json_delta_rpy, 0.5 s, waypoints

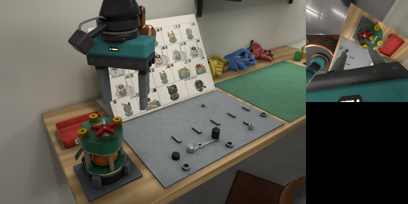R 749 304 192, 0 0 -100, 100 -2 0, 66. Camera 579 667 409, 26 -83 -49, -96 -29 -2

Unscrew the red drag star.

{"arm": {"position": {"x": 32.8, "y": 31.3, "z": -11.0}, "rotation": {"roll": 0.3, "pitch": 0.0, "yaw": -34.0}}}
